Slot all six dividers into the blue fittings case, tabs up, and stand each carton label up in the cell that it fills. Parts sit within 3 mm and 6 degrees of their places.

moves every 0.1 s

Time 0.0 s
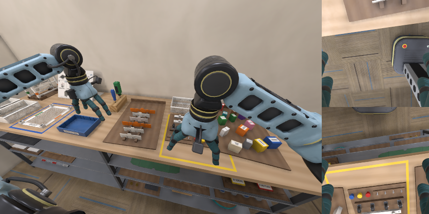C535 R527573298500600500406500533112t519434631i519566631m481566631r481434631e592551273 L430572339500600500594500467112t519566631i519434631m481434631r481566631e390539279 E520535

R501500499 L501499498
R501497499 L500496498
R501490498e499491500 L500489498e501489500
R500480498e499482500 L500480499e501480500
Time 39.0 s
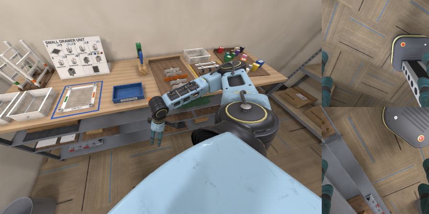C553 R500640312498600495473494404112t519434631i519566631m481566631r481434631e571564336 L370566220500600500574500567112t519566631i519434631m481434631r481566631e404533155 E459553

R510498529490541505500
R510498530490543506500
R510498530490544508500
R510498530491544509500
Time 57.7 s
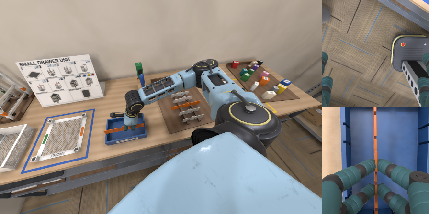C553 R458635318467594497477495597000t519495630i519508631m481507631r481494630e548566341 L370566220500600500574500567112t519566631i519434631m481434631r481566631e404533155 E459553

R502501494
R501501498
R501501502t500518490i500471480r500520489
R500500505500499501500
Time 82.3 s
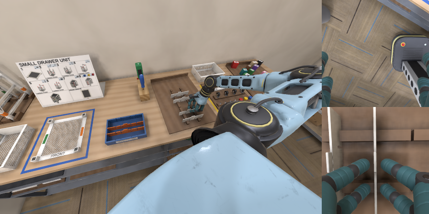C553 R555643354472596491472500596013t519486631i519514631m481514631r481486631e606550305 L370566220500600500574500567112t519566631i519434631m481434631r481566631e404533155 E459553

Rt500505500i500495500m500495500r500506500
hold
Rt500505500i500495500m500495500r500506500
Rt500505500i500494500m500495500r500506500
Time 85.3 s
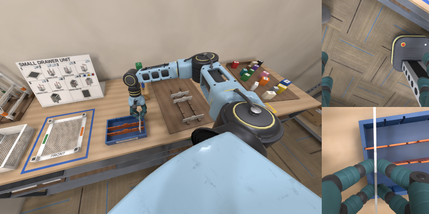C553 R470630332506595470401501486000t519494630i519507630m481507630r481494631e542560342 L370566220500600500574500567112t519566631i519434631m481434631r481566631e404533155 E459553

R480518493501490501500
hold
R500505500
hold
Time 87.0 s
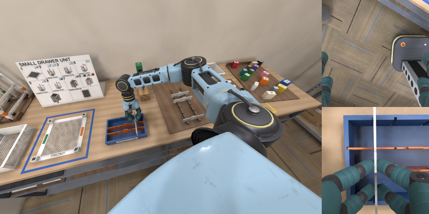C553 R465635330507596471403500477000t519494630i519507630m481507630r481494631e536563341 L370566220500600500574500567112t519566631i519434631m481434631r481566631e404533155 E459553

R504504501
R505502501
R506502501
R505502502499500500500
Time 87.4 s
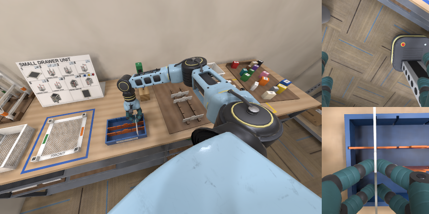C553 R466636331507595471403500477000t519494630i519507630m481507630r481494631e537564341 L370566220500600500574500567112t519566631i519434631m481434631r481566631e404533155 E459553

R503501503
R500501503
R498501502500501500500m500474484r500523486
R496501501
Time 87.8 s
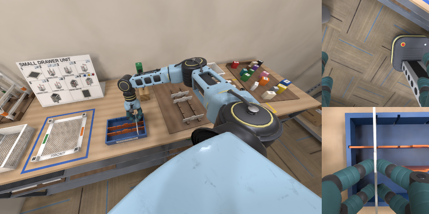C553 R466637332507595470403500477000t519494630i519507630m481507630r481494631e536564341 L370566220500600500574500567112t519566631i519434631m481434631r481566631e404533155 E459553

R496501501501503500500
hold
R500500502501501501500
R503500503501498501500
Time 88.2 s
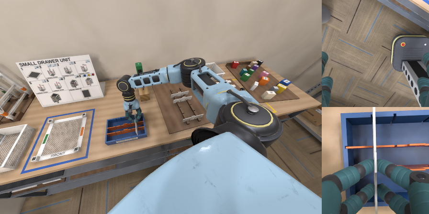C553 R465637331506595470402500480000t519494630i519507630m481507630r481494631e535564341 L370566220500600500574500567112t519566631i519434631m481434631r481566631e404533155 E459553

R505501503501496501500
R505501503501496501500
R503502501501498500500
R501502499501501500500
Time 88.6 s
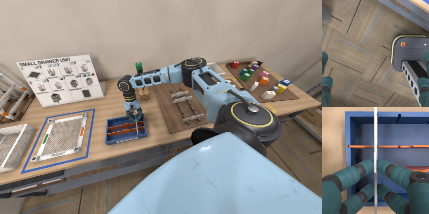C553 R466637332507595471403499476000t519494630i519507630m481507630r481494631e536564341 L370566220500600500574500567112t519566631i519434631m481434631r481566631e404533156 E459553

R500502499501502500500
R500501499
hold
hold
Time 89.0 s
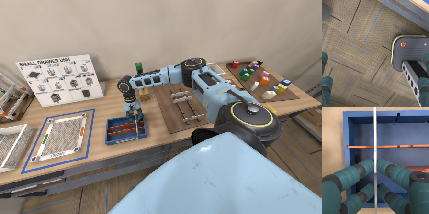C553 R466638331507595471403500477000t519494630i519507630m481507630r481494631e536564340 L370566220500600500574500567112t519566631i519434631m481434631r481566631e404533155 E459553

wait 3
R501502500
R501505499
R501507499
R501506499
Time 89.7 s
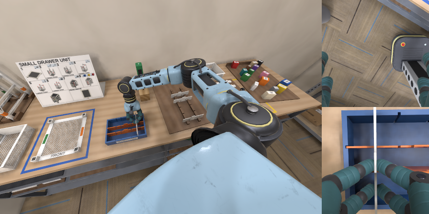C553 R466639331507596471403500477000t519494630i519507630m481507630r481494631e536565340 L370566220500600500574500567112t519566631i519434631m481434631r481566631e404533155 E459553

R502504497
R502503497
R502502499
R502501501
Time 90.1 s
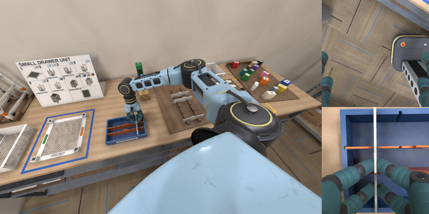C553 R466640330506596471403500477000t519494630i519507630m481507630r481494631e536566340 L370566220500600500574500567112t519566631i519434631m481434631r481566631e404533155 E459553

R500501503
hold
R499501501
R500501498
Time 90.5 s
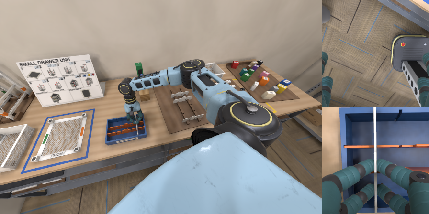C553 R466641331507596471403500477000t519494630i519507630m481507630r481494631e535566340 L370566220500600500574500567112t519566631i519434631m481434631r481566631e404533155 E459553

R501501496
R503501496
R503501499e500496501
R502501501e500498500
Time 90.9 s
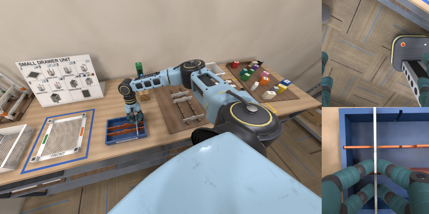C553 R466641330506596471403500478000t519494630i519507630m481507630r481494631e536566340 L370566220500600500574500567112t519566631i519434631m481434631r481566631e404533155 E459553

R500501503e496498500
R500501504e497501499
R500502502
R501504500
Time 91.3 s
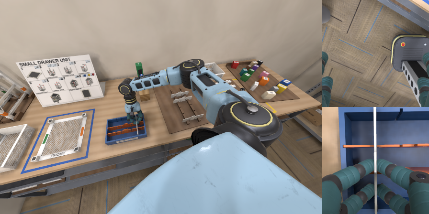C553 R466642331507596471403500477000t519494630i519507630m481507630r481494631e535566340 L370566220500600500574500567112t519566631i519434631m481434631r481566631e404533155 E459553

R501506499
R501507499
R501507499
R501506499
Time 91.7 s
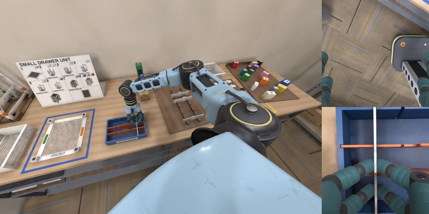C553 R466644331507596471403500477000t519494630i519507630m481507630r481494631e535567340 L370566220500600500574500567112t519566631i519434631m481434631r481566631e404533155 E459553

hold
hold
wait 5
Rt500509496i500485492m500484491r500515492
Rt500502499i500497499m500497499r500503499
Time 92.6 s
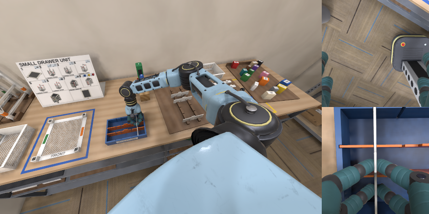C553 R466645331506596471403500477000t519494630i519507630m481507630r481494631e534567340 L370566220500600500574500567112t519566631i519434631m481434631r481566631e404533155 E459553

Rt500498500i500502500m500502500r500498500
Rt500496500i500504500m500504500r500496500
Rt500496500i500504500m500504500r500496500
hold
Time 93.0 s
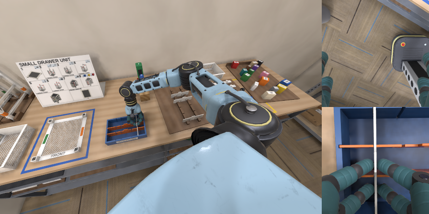C553 R466645331506596471403500477004t519490630i519510631m481510631r481490631e534567340 L370566220500600500574500567112t519566631i519434631m481434631r481566631e404533155 E459553

R501500500t500498500i500502500m500502500r500496500
Rt500498500i500502500m500502500
hold
hold
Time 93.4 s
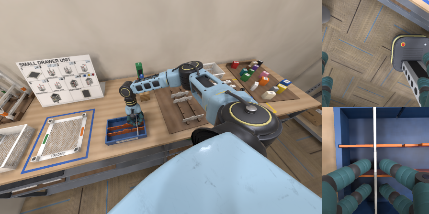C553 R466645331506596471403500477010t519487630i519513631m481513631r481487631e534567340 L370566220500600500574500567112t519566631i519434631m481434631r481566631e404533155 E459553

R501499499t500499500i500501500m500501500
R501498499
R501493500
R501485500
R508475501500504500500
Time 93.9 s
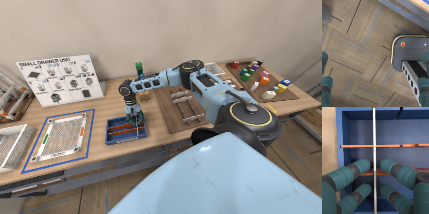C553 R466643331506596471403500477011t519486630i519514631m481514631r481486631e535566340 L370566220500600500574500567112t519566631i519434631m481434631r481566631e404533155 E459553

R525465502500511500500
R545464504500520500500
R563472506500528500500
R574484507499533500500
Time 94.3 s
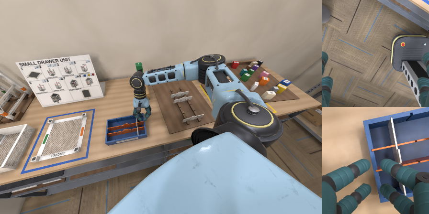C553 R480632332499596472400499501011t519486630i519514631m481514631r481486631e552561341 L370566220501600500574499567112t519566631i519434631m481434631r481566631e404533155 E459553

R580493507499535500500
R582497507499536499500
R582499506499537499500
R582499506499537499500
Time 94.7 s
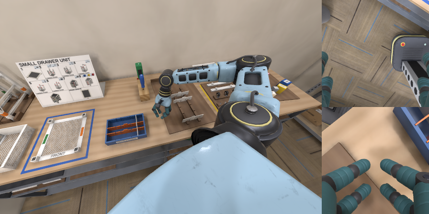C553 R507631335487596474410499543011t519486630i519514631m481514631r481486631e581556331 L370566220500600500574500567112t519566631i519434631m481434631r481566631e404533155 E459553

R582500506499537499500e567480442
R581500506499537499500e558482436
R581500506499537499500e549483432
R579500506500536499500e538483433
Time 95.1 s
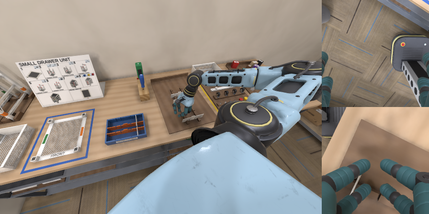C553 R534630338477596482436499577011t519486630i519514631m481514631r481486631e603550310 L370566220500600500574500567112t519566631i519434631m481434631r481566631e404533155 E459553

R577501505500535499500e529485435
R570502504500532499500
R555503504500525499500
R538503502500517499500
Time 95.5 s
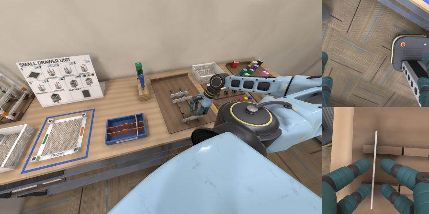C553 R555631341472596491467499594011t519486630i519514631m481514631r481486631e611545291 L370566220500600500574500567112t519566631i519434631m481434631r481566631e403533156 E459553

R520502502500509499500
R509501500
hold
hold
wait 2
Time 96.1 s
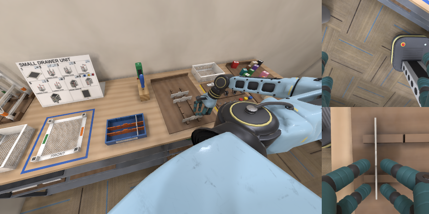C553 R559632341473596492472500596011t519486630i519514631m481514631r481486631e611544288 L370566220500600500574500567112t519566631i519434631m481434631r481566631e403533155 E459553

R500511500
R500523501
R500530501
R501529501
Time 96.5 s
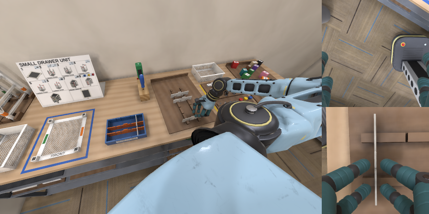C553 R559636341472596492472500596011t519486630i519514631m481514631r481486631e611545291 L370566220500600500574500567112t519566631i519434631m481434631r481566631e403533155 E459553

R501520500
R501510499
hold
hold
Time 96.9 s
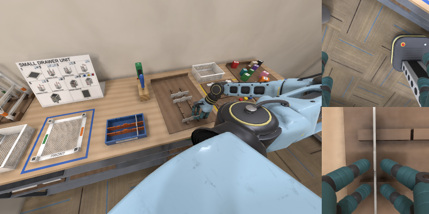C553 R559643341473596492472500596011t519486630i519514631m481514631r481486631e610546294 L370566220500600500574500567112t519566631i519434631m481434631r481566631e403533155 E459553

hold
hold
Rt500504500i500496500m500496500r500505500
hold
Ri500496500m500496500r500505500
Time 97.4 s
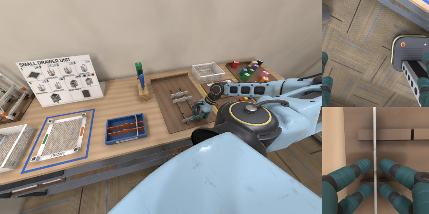C553 R559643341473596492472500596006t519489631i519511631m481512631r481489631e610546294 L370566220500600500574500567112t519566631i519434631m481434631r481566631e403533155 E459553

Rt500504500i500496500m500496500r500505500
Ri500496500m500496500r500505500
Rt500504500i500496500m500496500
Rt500502499i500496498m500496498r500505498
Rt500508496i500486493m500486493r500515492
Rt500514492i500477486m500477486r500523485
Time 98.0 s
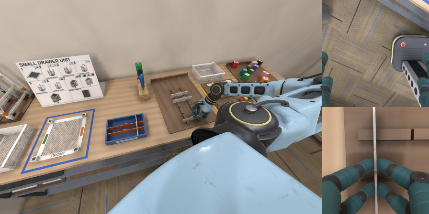C553 R559643341473596492472500596000t519493630i519507631m481508631r481494631e610546294 L370566220500600500574500567112t519566631i519434631m481434631r481566631e403533155 E459553

Rt500516492i500475485m500475485r500526484
Rt500515492r500525484
hold
R500492500
R499479499500499500500e503498489
R486468498500495501500e502500491
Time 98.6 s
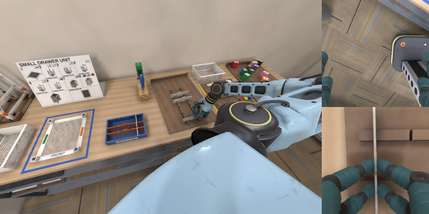C553 R559640341473596492471500596000t519494630i519507630m481507630r481494631e610546292 L370566220500600500574500567112t519566631i519434631m481434631r481566631e403533155 E459553

R465462495500487501500
R442467493500479500500
R426477491499472500500
R417489490499469500500
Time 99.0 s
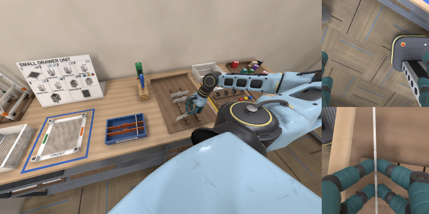C553 R543629339475596487453500588000t519494630i519507630m481507630r481494631e608546299 L370565220500600500574500567112t519566631i519434631m481434631r481566631e403533156 E459553

R414496489499468501500
R413498489500468501500
R412499488500468501500
R412499487500468501500e427518564
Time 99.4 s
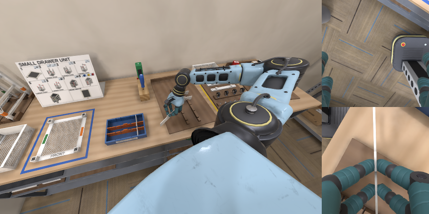C553 R514628335482596477423501564000t519494630i519507630m481507630r481494631e593553323 L370565220500600500574500567112t519566631i519434631m481434631r481566631e404533155 E459553

R412499487500468501500
R412499488501468501500
R412499489501468501500
R412499488501468501500
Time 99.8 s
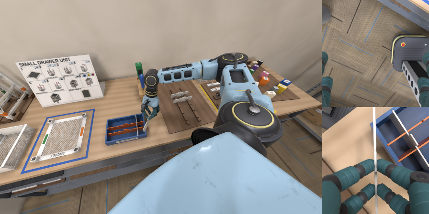C553 R488628332491596472407501536000t519494630i519507630m481507630r481494631e563559339 L370566220500600500574500567112t519566631i519434631m481434631r481566631e404533155 E459553

R412499488500468502500e398507509
R413501488500468502500
R415505488500469502500
R429511489501474501500
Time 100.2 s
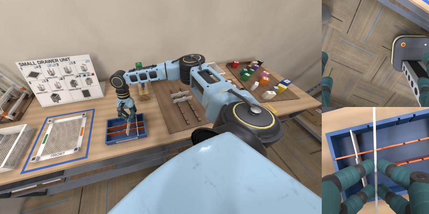C553 R455629327503595470400501494000t519494630i519507630m481507630r481494631e529561340 L370565220500600500574500567112t519566631i519434631m481434631r481566631e404533155 E459553

R452518492501482501500
R475518496501490502500
R491513499
hold
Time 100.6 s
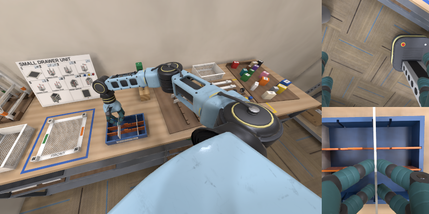C553 R443634325507595470403500477000t519494630i519507630m481507630r481494631e514565333 L371566220500600500574500567112t519566631i519434631m481434631r481566631e405533155 E459553

R501502501501500501500
R501500501
hold
hold
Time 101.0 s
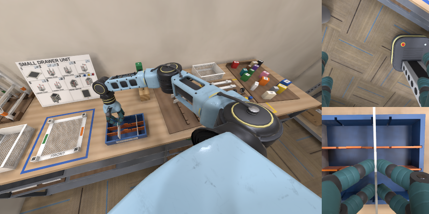C553 R442635325507596471403500477000t519494630i519507630m481507630r481494631e513565333 L370566220500600500574500567112t519566631i519434631m481434631r481566631e404533155 E459553

R502502500500501501500
R503504500
R504505500
R504504501500501500500
